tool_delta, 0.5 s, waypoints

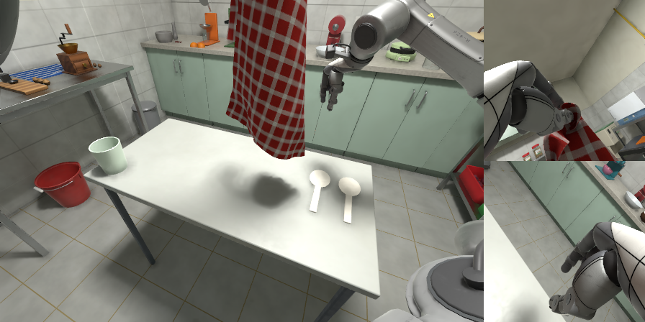R 261 264 610, 0 100 0, -2 0 100, 23, tips 14 24 134, 16 78 136, 7 47 80, -11 43 72. L 45 -228 523, 86 42 30, -40 91 -14, 0, tips 20 -57 131, 16 -73 135, 7 -49 68, -11 -46 60. Head -21 39. Camera 534, 0 63 77, 100 0 0

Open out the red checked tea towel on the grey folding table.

R500500500t500499500i500500500m500500500r500500499 L500500500500500500501t504469478i508543479r500501501
